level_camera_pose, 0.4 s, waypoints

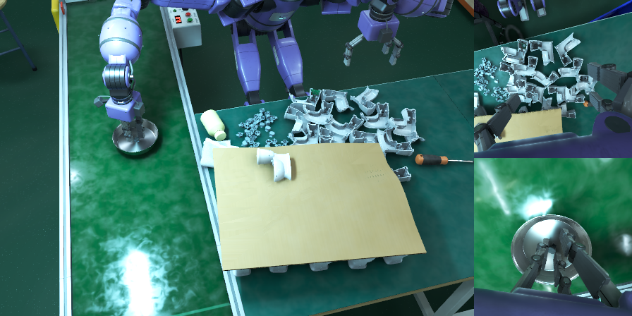R -337 1151 1034, 0 100 0, 30 0 95, 16. L 419 934 1154, 0 100 0, 97 0 23, 128. Camera 1185, 1 78 63, 100 -1 0
R416788509500600500530500595016 L605733538500600500597500523128

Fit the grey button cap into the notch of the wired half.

R415779510498600500525500597015
